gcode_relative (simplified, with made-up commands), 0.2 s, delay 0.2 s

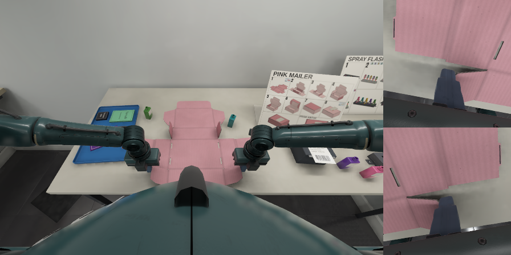R 363 -205 36, 0 1 -100, 1 -100 -1, 0. L 360 169 37, 0 -1 -100, 1 -100 1, 0. Base. Head 0 50. Camera 106 0 597, 64 0 -77, 0 -100 0

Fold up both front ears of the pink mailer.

T1 G91 G1 X-0.1 Y15.7 Z7.8 A5.9 B0.0 C0.0 S0.0
T2 G91 G1 X0.1 Y-16.2 Z8.3 A-5.3 B0.0 C0.0 S0.0
